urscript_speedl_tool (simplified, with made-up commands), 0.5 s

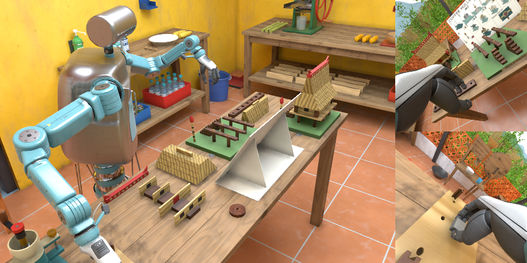R -265 813 629, 0 100 0, 70 0 -71, 22, tips 15 28 124, 24 65 126, 7 66 125. L 27 705 1743, 0 100 0, -87 0 50, 27, tips 16 -26 124, 24 -68 126, 6 -68 125. Base. Camera 1641, -2 50 87, 100 5 0

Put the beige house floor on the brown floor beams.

right: speedl(in_tool([0.122, -0.050, -0.196, -0.01, -0.01, -0.25]), a=5)
right: rq_move(235)
right: set_thumb([0.000, 0.000, 0.000])
right: set_index([0.000, 0.000, 0.000])
right: set_middle([0.000, 0.000, 0.000])
left: speedl(in_tool([0.000, 0.000, 0.000, 0.00, 0.00, 0.00]), a=5)
left: rq_move(182)
left: set_thumb([0.000, 0.000, 0.000])
left: set_index([0.000, 0.000, 0.000])
left: set_middle([0.000, 0.000, 0.000])
set_base([0.000, 0.000, 0.000])
